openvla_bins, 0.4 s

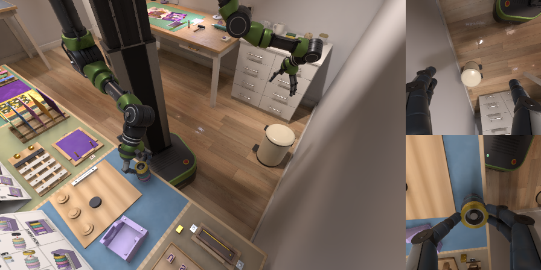R -251 124 751, 0 65 76, 61 -60 52, 42, tips 0 -29 145, 12 29 146, -12 30 147. L 429 -267 1024, -4 65 76, -59 -63 51, 126, tips 0 75 145, 12 -74 147, -12 -74 147. Base. Camera 761, 3 -65 -76

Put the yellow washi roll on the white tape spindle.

128 130 131 128 128 128 54 128 128 128 128 128 128 128 128 128 128 128 128 128 128 128 255 128 128 128 128 128 128 128 128 128 128 128 128
